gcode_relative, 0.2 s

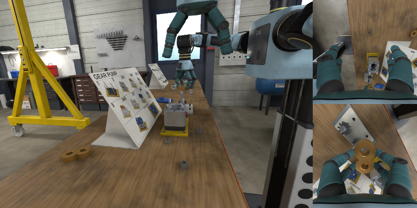R 412 -82 159, -1 -1 -100, -77 64 0, 41, tips 18 -28 130, 19 28 131, -19 28 131, -19 -29 131. L 379 367 313, 0 1 -100, 100 -2 0, 112, tips 19 66 131, 19 -66 131, -19 -66 131, -19 66 131. Base. Camera 395 748 294, 20 -94 -27, -98 -20 -5

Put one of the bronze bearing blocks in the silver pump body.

T1 G91 G1 X7.8 Y46.5 Z-0.4 A0.1 B-0.1 C9.3 S25.8
T2 G91 G1 X0.0 Y0.3 Z-0.1 A0.0 B0.0 C0.0 S111.3
